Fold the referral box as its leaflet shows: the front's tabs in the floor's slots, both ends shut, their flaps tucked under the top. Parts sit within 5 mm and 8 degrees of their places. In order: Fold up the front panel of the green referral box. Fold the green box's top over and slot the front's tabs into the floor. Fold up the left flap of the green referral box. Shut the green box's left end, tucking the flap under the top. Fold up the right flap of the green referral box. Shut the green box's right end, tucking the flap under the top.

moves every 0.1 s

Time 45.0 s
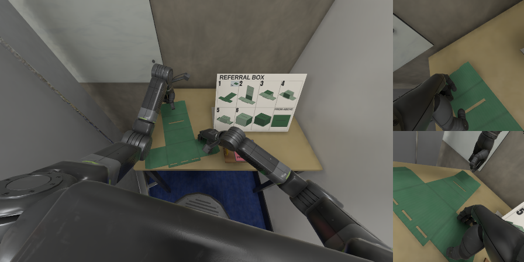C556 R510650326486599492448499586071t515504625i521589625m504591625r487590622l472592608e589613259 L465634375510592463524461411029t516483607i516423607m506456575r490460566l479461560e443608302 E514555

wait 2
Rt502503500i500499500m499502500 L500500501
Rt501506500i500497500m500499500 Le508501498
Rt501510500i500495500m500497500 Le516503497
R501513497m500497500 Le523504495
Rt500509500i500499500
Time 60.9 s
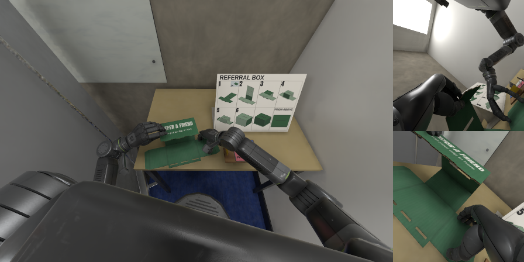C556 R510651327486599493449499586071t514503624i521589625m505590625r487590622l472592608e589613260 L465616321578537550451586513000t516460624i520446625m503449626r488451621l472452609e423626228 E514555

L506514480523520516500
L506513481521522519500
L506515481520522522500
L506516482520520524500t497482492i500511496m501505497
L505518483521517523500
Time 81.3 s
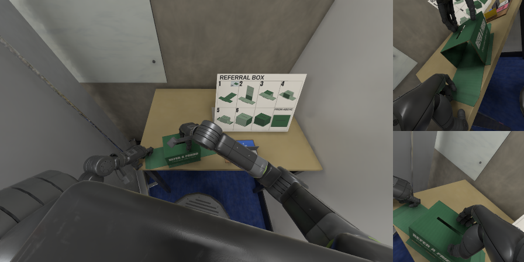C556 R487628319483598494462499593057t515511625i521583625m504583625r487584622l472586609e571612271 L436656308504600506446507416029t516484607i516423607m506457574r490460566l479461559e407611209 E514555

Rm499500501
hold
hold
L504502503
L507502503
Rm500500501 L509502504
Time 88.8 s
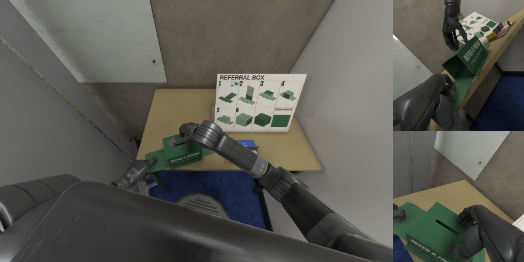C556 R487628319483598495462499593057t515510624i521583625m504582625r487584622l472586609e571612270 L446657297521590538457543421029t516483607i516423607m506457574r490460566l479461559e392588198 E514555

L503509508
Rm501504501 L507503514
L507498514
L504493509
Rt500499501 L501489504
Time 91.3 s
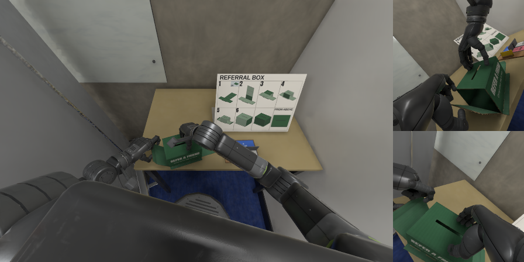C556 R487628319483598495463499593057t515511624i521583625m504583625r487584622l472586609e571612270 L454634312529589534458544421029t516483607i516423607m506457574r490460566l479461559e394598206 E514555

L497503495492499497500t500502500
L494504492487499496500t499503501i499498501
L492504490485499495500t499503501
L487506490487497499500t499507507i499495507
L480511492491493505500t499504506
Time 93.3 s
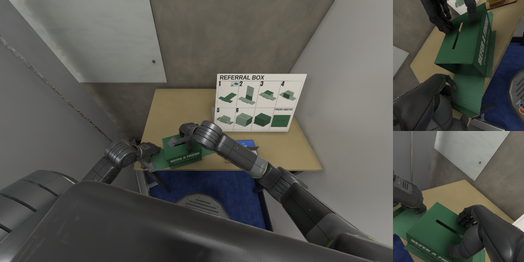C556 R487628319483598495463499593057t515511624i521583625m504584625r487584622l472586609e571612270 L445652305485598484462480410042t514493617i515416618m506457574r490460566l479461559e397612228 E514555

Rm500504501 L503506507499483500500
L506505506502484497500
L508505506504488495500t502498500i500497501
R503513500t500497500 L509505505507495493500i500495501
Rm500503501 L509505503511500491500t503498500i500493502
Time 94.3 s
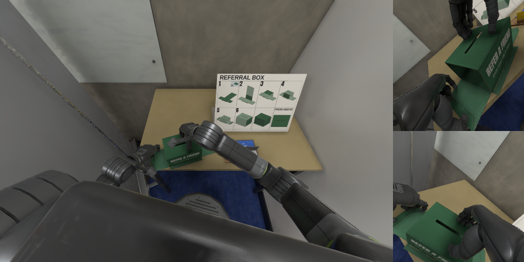C556 R487628319483598495463498593058t515511624i521583625m504583625r487584622l472586609e571613270 L448652307509599507482509402041t516490617i515412619m506457574r490460566l479461559e406611210 E514555

Rt499498501 L489487494512492488500
L488487495511492488500
L488492497509491488500
Rm500502501 L489497498508491488500t500501500
L491500498507491488500t498502500
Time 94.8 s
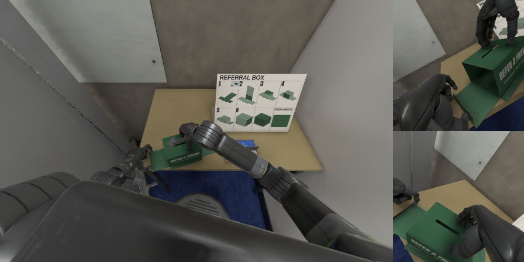C556 R487628319483598495463499593057t515511624i521583625m504584625r487584622l472586609e571612270 L443648306526593525499526404041t517491617i515414618m506457574r490460566l479461559e408602196 E514555

L491500498507491488500
L492500498507492488500
Rm499502501 L494499499506493490500
hold
L499499501
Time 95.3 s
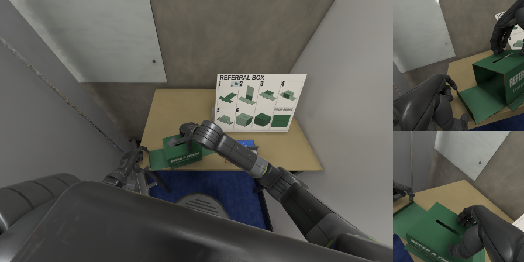C556 R487628319483598495463499593057t515511624i521583625m504583625r487584622l472586609e571612270 L441647305537586537514534407042t515492617i515414618m506457574r490460566l479461559e410597190 E514555

L500500501
hold
L501501501501500500500
L500503500502497497500
L498506499504494494500
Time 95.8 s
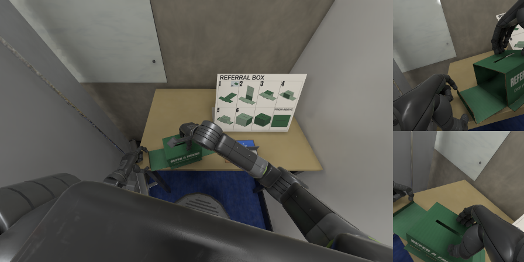C556 R487628319483598495462499593057t515511624i521583625m504583625r487584622l472586609e571612270 L440648305538584539516535408042t515492617i515414618m506457574r490460566l479461559e410597190 E514555

L498507498504492492500
L499506499505492492500
L502504501504491492500
Rm500501501 L505501503503491494500
L507494503501495495500
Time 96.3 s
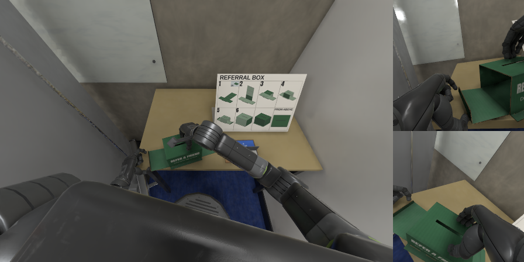C556 R487628319483598495462499593057t515511624i521583625m504583625r487584622l472586609e571612270 L440649305541576550533539414042t515492617i515414618m506457574r490460566l479461559e419599186 E514555

L508488503500501495500
L509482504499505497500
L511478506499507499500
L514477507500508500500
L517479507500509500500
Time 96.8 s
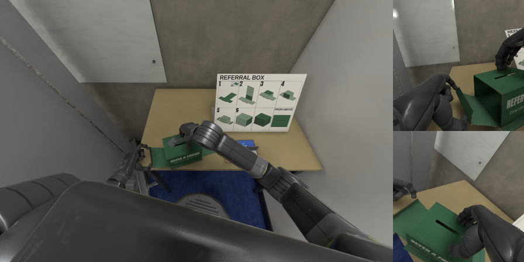C556 R487628319483598495463498593057t515511624i521583625m504583625r487584622l472586609e571612270 L446641307548575546527537411042t515492617i515414618m506457574r490460566l479461559e415598187 E514555

L520485508501510500500
L520491508501510500500
L520496509500510500500
L518498508498508500500
L515498507496503500500i500501500
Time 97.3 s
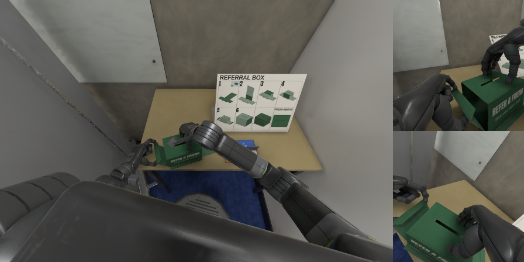C556 R487628319483598495463498593057t515510624i521583625m504583625r487584622l472586609e571612270 L455637310554575538513537408042t515492617i515414618m506457574r490460566l479461559e407600195 E514555

L511499505495498500500
L509499503496495500500
Rt499499500 L508499502499495500500
L507497502503495500500t502500500
L505496501506495500500t503500500
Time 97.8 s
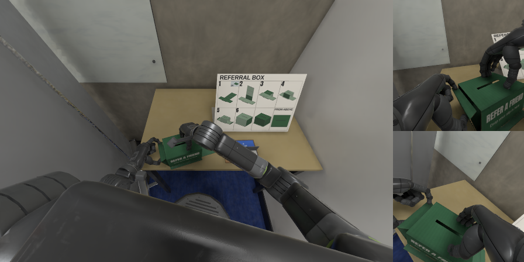C556 R487628319483598495463498593057t515510624i521583625m504583625r487584622l472586609e571612270 L458636311552576540519536409042t514492617i515414618m506457574r490460566l479461559e418606194 E514555

L506494501506496500500i500501501
L508492502
L510492503
L509494504499501500500
Lt504499500i500499499
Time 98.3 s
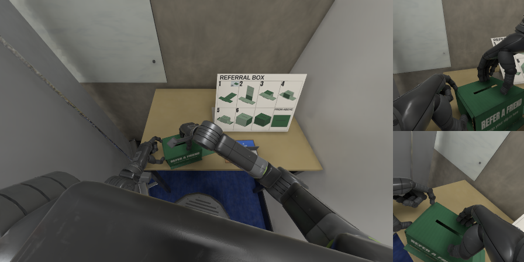C556 R487628319483598495463498593057t515510624i521583625m504583625r487584622l472586609e571612270 L461634312551574544521539410042t513492617i515415619m506457574r490460566l479461559e425607192 E514555

L504498503
Lt505499500
hold
Rt499500500
Lt505500500
R503511499 L498497502
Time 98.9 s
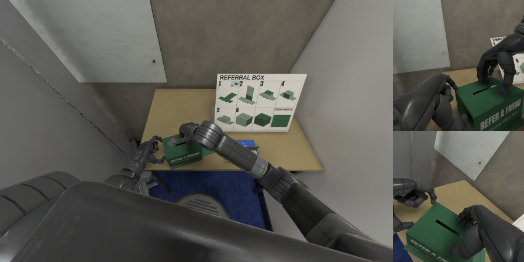C556 R487628319483598495463498593058t515510624i521583625m504583625r487584622l472586609e571613270 L461633312551574544521539410041t515491617i515414618m506457574r490460566l479461559e425608192 E514555

R503509499t499500501 L493494502500500499500
R501507498499501500500 L487490502
R498507498500504500500 L484489503500500498500t499500500
R495507497500507500500 L483488504t497500500
R492507496500509500500t501499500 L485488503501500498500
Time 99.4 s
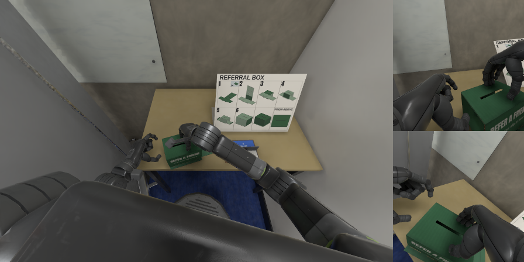C556 R486628318483598496467498594057t511511624i521583625m504584626r487584622l472586609e569613269 L455629313552573544521538410042t517492617i515414618m506457574r490460566l479461559e417605193 E514555

R490507495499510500500m500499499 L490490503t498500500
R489507494499511500500t506499500 L495492502
R492507495500512500500t507499501m500499500 L499495503500500499500
R495506496500512501500t508500501 L502496504
R497506497500510501500t509500501e492504496 L504497506500500498500
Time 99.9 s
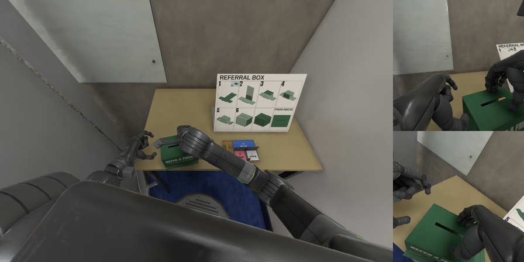C556 R482628316483599498484499599058t509510624i521583625m504583625r487584622l472586609e561615268 L453626314554572544522539410041t516491617i515414618m506457574r490460566l479461559e413604194 E514555

R498507498500509501500t509500501e497500500 L504498506
R499507498500506500500t509501501m500499500e500499501 L504499505
R500507499500504500500e500501499
hold
Rt509500500
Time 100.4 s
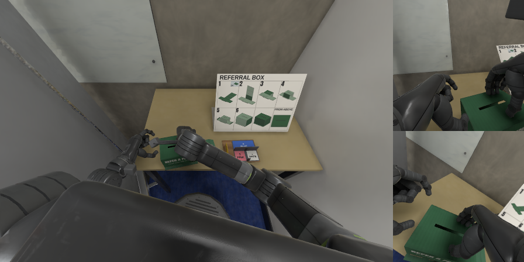C556 R482628316483599500492499600057t512511625i521583625m504583625r487584622l472586609e559615269 L454625315555571544523539411041t516491617i515414618m506457574r490460566l479461559e414606195 E514555

Rm500499500 L500499501
hold
hold
R501497498t506498500i500502500m500501500r500502500l500502500e505495505
R504489498500499500500i500503500m500502500e509488513 L502500503i500501500
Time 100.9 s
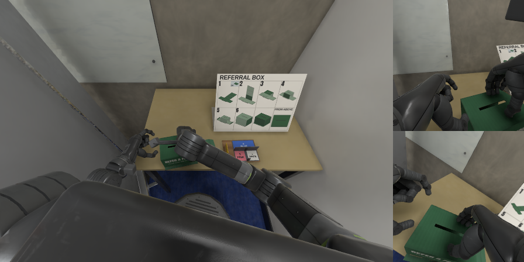C556 R482628315483599500492499600058t518510624i521583625m504584625r487584622l472586609e560614270 L454625315555571544523539411041t516491617i515414618m506457574r490460566l479461559e414606195 E514555

R510486502500496499500t501496500i500503500m500503500r500503500e515486515 L506500510495502500500t500500499i500501499
R518491507499492498500t496498500m500502500l500501500 L512499516490505500500t500499499i500501500
R532496513498487496500t495497500i500502500m500503500r500502500l500502500 L516498517487507500500t500496500i500504500m500500499r500500499
R543497518498484495500i500502500 L517499512486507501500t500499499i500501500m500500501r499500500e493521540
R548498521498483495500t498498500i500503500m500502500r500502500l500502499 L518500506486506501500t500497500i500503499m500500499r500500499e496517536
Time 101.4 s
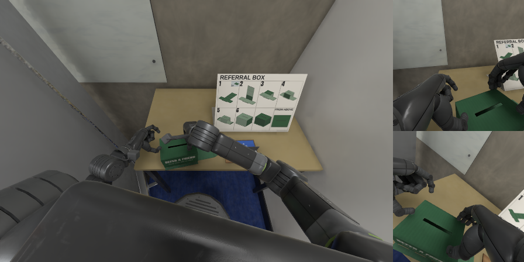C556 R493624319488599496477501597066t516506624i521587625m504587625r487588622l472590609e573608274 L459625320558576529516525404038t516489617i515417618m506457574r490460566l479461559e412614208 E514555

R546499521498484495500t499498500m500502500r500502500 L518501502487506501500t500500497i500500497m500500501r500500501e496513534
R536502519498486495500l500502499 L519502500487506501500t500497500i500503500m500500499r501500500
R526505517498487495500t499498500i500501500m500502500r500502500 L518503499488506501500t500501498i500499498m500500501r500500501
R519512514498488496500i500501500 L518504498488506500500
R517518514499489497500i500502500l500501500 L516505496489505500500
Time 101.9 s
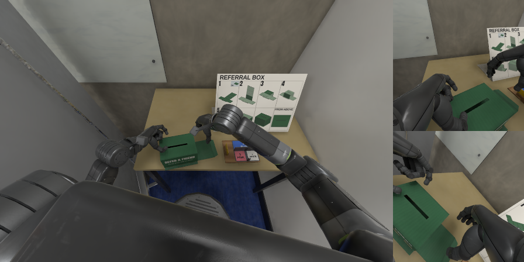C556 R508626328498600491455507589070t515504624i521589625m504590625r487590622l472591608e586601275 L467627318559580508506505400036t515488614i515418615m506457574r490460566l479461559e410619223 E514555

R514527512499490497500t500499500i500501500 L514507492492504500500
R511533511499490497500i500501500m500501500r500501500 L511508490
R508537508499490496500 L507509492
R506536505499490497500 L504507495
R504524503 L501505498
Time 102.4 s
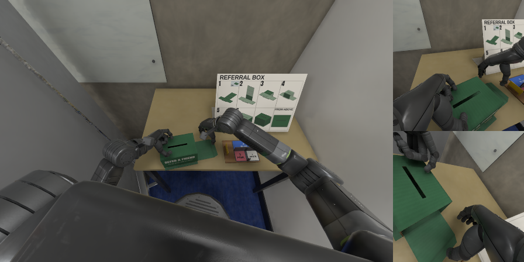C556 R513641333506599490441512580072t515503624i521590625m504591625r487591622l472592608e588602273 L471631315559581500503498400038t515489614i515417614m506457575r490460566l479461559e411620223 E514555

R502510501500497499500
hold
R501500500500500500500
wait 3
R501500501 L501499500
hold
hold
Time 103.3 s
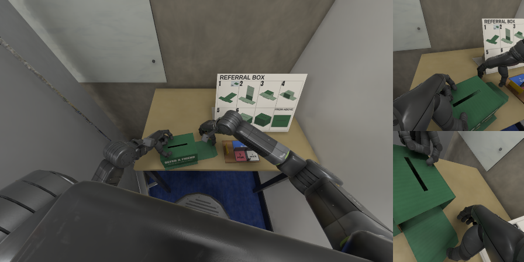C556 R514644333506599489439512578072t515503624i521590625m504591625r487591622l472592608e588603272 L471631314559581500503498400038t516489614i515417614m506457575r490460566l479461559e411620222 E514555

hold
Rt500499500i499501500m500499500 L501499500
Rt500496500i498505500m500488498r500493499l501499500
Rt500491500i496510500m501468484r501471491l503481503
Rt500487499i495513499m502456461r502452467l506456491
Rt500489498i496510498m502468455r502458452l507448465
Rt500493499m501485468r501479457l504468451
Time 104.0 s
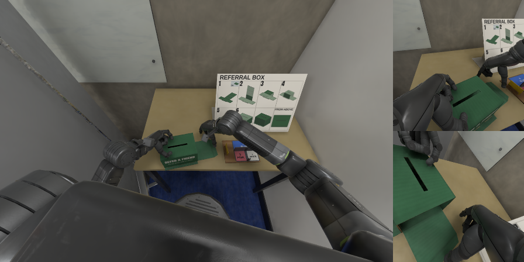C556 R514644333506599489439512578070t515491624i516604624m505546589r489544591l478547599e588603272 L471631314559581500503498400038t516489614i515417614m506457575r490460566l479461559e411620222 E514555

Rr501496476l501491463
Rm500499495l499502483
Rr501501497
Rl501500498
Rr500500499l501500499
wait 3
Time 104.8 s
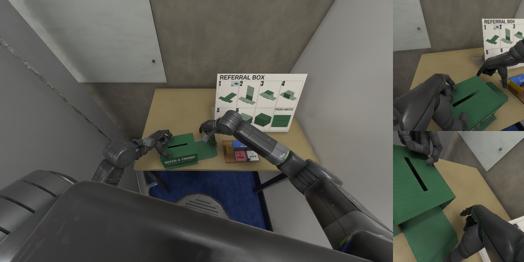C556 R514644333506599489439512578072t515488623i515606623m506543574r490540566l479539560e588603272 L471631314559581500503498400038t516489614i515417614m506457575r490460566l479461559e411620222 E514555

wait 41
R500501500t500507501i500491502
R500502500t500513501i500485502
R499506501t500515500i500483497
R500509502500500499500t500512495i500487492
R500512502t500512489i500489485
